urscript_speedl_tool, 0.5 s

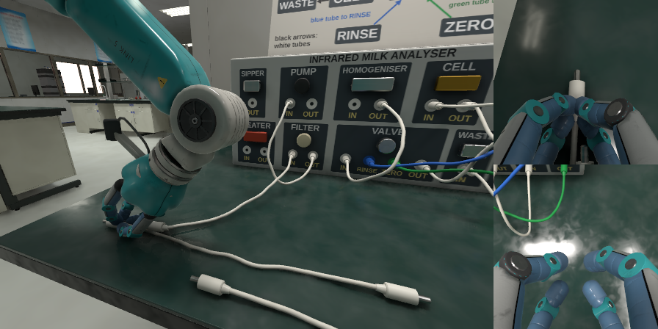R 469 -32 137, 18 82 54, 49 40 -77, 22, tips 0 -18 123, 18 0 123, 0 18 123, -18 0 123. L -185 178 264, -69 71 16, -33 -50 80, 3, tips 0 6 123, 7 0 123, 0 -11 123, -11 0 123. Base. Head 19 19. Camera 196, 0 33 95, 100 0 0

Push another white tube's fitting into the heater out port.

speedl(in_tool([0.000, 0.000, 0.000, 0.00, 0.00, 0.00]), a=5) # right
rq_move(209) # right
set_thumb([0.000, 0.000, 0.000]) # right
set_index([0.000, 0.000, 0.000]) # right
set_middle([0.000, 0.000, 0.000]) # right
set_ring([0.000, 0.000, 0.000]) # right
speedl(in_tool([0.012, 0.011, -0.017, 0.00, 0.00, 0.00]), a=5) # left
rq_move(255) # left
set_thumb([0.000, 0.000, 0.000]) # left
set_index([0.000, 0.000, 0.000]) # left
set_middle([0.000, 0.000, 0.000]) # left
set_ring([0.000, 0.000, 0.000]) # left
set_base([0.000, 0.000, 0.000])
set_head([0.00, 0.00])
